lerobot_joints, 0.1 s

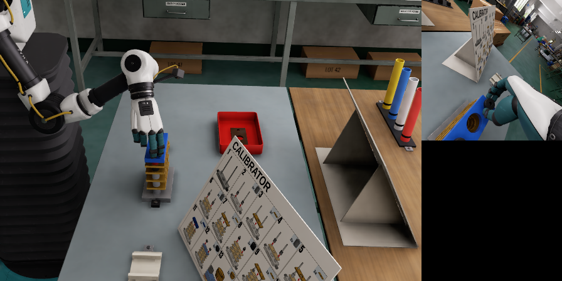R joints 21 11 101 -27 -110 64, 447 -391 968, 1 0 -100, 19 -98 0, 21, tips 17 28 125, 24 64 125, 6 65 125, -10 43 56, -22 42 51. Torso joints 400. Base. Camera 498 -1347 1683, 8 81 -58, 100 -8 3
{"j1.pos": 20.9, "j2.pos": 11.3, "j3.pos": 101.4, "j4.pos": -27.0, "j5.pos": -109.5, "j6.pos": 64.2, "grip.pos": 22, "thumb_x.pos": 17.3, "thumb_y.pos": 27.8, "thumb_z.pos": 124.7, "index_x.pos": 24.5, "index_y.pos": 63.6, "index_z.pos": 125.1, "middle_x.pos": 6.3, "middle_y.pos": 64.8, "middle_z.pos": 125.0, "ring_x.pos": -10.1, "ring_y.pos": 42.8, "ring_z.pos": 55.8, "little_x.pos": -21.8, "little_y.pos": 42.0, "little_z.pos": 50.9, "t1.pos": 400.2, "forward.pos": 0.0, "left.pos": 0.0, "turn_left.pos": 0.0}

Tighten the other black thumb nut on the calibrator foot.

{"j1.pos": 16.6, "j2.pos": 15.2, "j3.pos": 107.8, "j4.pos": -18.0, "j5.pos": -104.8, "j6.pos": 54.2, "grip.pos": 30, "thumb_x.pos": 16.3, "thumb_y.pos": 23.8, "thumb_z.pos": 124.7, "index_x.pos": 25.5, "index_y.pos": 68.6, "index_z.pos": 125.1, "middle_x.pos": 6.3, "middle_y.pos": 70.8, "middle_z.pos": 125.0, "ring_x.pos": -10.2, "ring_y.pos": 43.0, "ring_z.pos": 55.5, "little_x.pos": -21.4, "little_y.pos": 42.0, "little_z.pos": 50.9, "t1.pos": 400.2, "forward.pos": 0.0, "left.pos": 0.0, "turn_left.pos": 0.0}
